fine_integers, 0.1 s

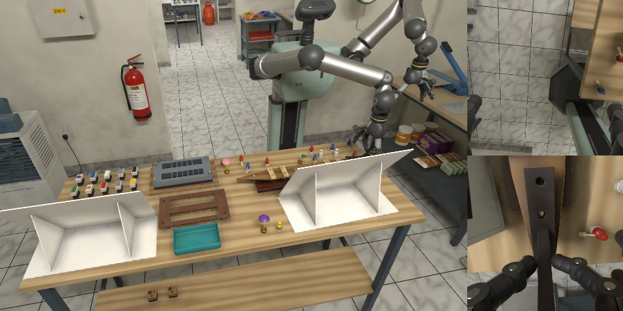R 532 123 114, -2 -1 -100, -100 2 2, 14, tips 0 -17 144, 23 78 145, 0 14 146, -23 78 145. L 418 344 266, 0 0 -100, 0 -100 0, 126, tips 0 76 145, 23 -102 129, 0 -74 147, -23 -102 129. Base. Camera 1442 -633 850, -80 15 -58, 20 98 -3
53176,12316,11442,21880,-22260,-177,1356,0,-1716,14394,2303,7751,14478,0,1410,14594,-2303,7838,14483,41782,34359,26574,31397,4,-28,12610,0,7553,14500,2303,-10241,12923,0,-7410,14652,-2303,-10241,12923,0,0,0

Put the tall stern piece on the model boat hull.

53168,12330,11454,21883,-22259,-178,2472,0,-2232,14441,2303,9341,13582,0,1923,14545,-2303,9435,13513,41792,34344,26567,31411,3,-31,12610,0,7574,14486,2303,-10307,12872,0,-7410,14652,-2303,-10307,12872,0,0,-1
